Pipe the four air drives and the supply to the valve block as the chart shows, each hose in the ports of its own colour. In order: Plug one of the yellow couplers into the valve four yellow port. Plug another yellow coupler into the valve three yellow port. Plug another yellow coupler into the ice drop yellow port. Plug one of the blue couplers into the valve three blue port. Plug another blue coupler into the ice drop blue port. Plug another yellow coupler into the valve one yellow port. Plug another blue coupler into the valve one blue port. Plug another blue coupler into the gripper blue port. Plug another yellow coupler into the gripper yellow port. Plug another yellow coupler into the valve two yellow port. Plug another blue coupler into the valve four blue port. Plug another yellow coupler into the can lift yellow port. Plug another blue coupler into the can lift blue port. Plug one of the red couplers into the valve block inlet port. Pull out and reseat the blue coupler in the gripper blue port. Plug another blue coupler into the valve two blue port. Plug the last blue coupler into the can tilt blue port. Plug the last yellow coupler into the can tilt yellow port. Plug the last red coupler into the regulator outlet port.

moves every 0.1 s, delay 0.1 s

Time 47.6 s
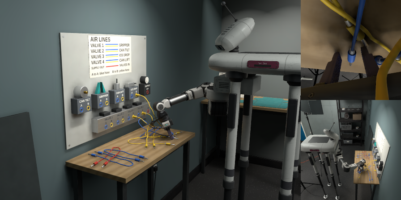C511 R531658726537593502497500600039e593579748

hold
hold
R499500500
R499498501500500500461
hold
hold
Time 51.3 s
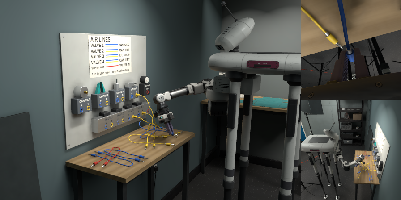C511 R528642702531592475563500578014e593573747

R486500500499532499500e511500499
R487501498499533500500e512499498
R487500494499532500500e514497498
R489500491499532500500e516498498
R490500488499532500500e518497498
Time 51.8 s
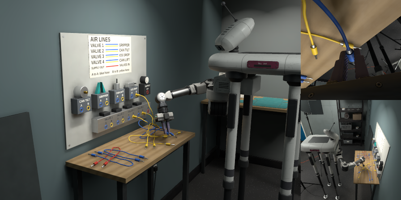C511 R521642702514591460595500532014e599573746

R490499487499533500500e518494497
R490498488498533501500e517491495
R489497491498533501500e516488494
R489495495499532501500e516486494
R489494498499532501500e512481492
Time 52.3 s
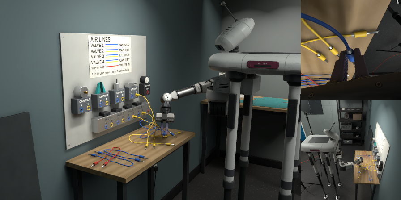C511 R515642697489590457597500477014e607569744

R488492501499533501500e511477491
R488491503498533501500e510483492
R487490505499533501500e511491495
R487490507499533501500e507497496
R487490507499533501500e505498498
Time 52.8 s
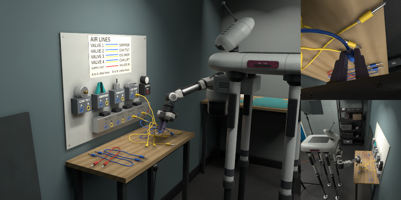C511 R509638698466588468570501428014e613561741

R487490507499533502500e500498498
R487490507500533502500e496501501
R486489507500533502500e490499502
R486489508500533501500e485505506
R487489508500533501500e479501505
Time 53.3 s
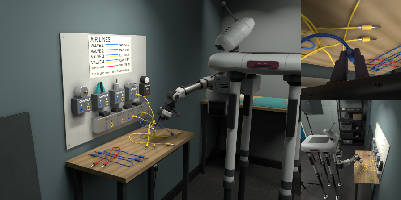C511 R503632701452587490521501402014e612561741

R486490508500533502500e473497505
R486489510501533502500e467503506
R484490513500532502500e465505506
R482491519500529502500
R477494529500520501500
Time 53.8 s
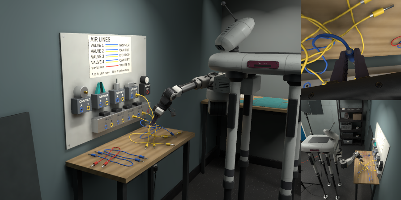C511 R496627705452586518466500406014e599562744

R473498536501511500500
R468502538e483504501
R466504533e481505501
R471504523500500500500e482506501
R480504514e487506501
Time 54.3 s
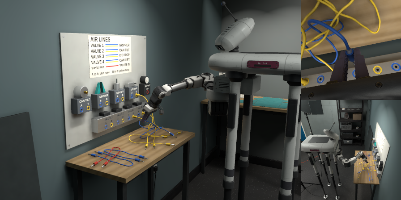C511 R482627722456585527448500414014e588563745

R490502506
R496500502
hold
R500500500
hold
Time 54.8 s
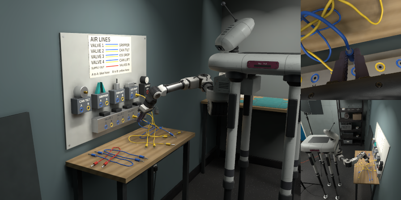C511 R476627725456585527448500414014e584565745

hold
R493497506
R487495512500500501500
R484496513
R487499510
